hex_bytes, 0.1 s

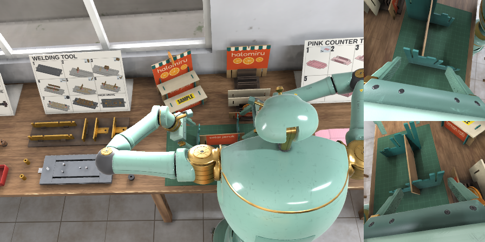R 129 1402 802, -65 76 -1, 0 0 100, 107. L -90 1401 759, 53 85 1, -1 2 -100, 107. Base. Camera 1507, -8 86 51, 100 10 0

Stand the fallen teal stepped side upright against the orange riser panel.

80080080080080080006D80A7FF82E800800800070800800800
